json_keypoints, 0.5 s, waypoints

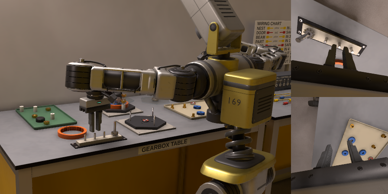R 317 -351 1022, 0 0 -100, 97 26 0, 40. L 434 229 911, 0 0 -100, 9 100 0, 18. Base. Camera -666 1165 1409, 65 -72 -25, -73 -68 4
{"right": {"points": [317.4, -351.2, 1141.6, 288.5, -359.0, 1021.6, 346.3, -343.3, 1021.6]}, "left": {"points": [433.5, 229.4, 1031.0, 435.3, 247.7, 910.9, 432.0, 210.3, 911.0]}, "base": [0.0, 0.0, 0.000]}

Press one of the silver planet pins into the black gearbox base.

{"right": {"points": [317.7, -350.8, 1141.5, 288.7, -358.8, 1021.5, 346.5, -343.2, 1021.4]}, "left": {"points": [434.4, 228.9, 1019.7, 435.4, 247.8, 899.8, 432.1, 210.3, 899.7]}, "base": [-0.2, 0.0, 0.000]}
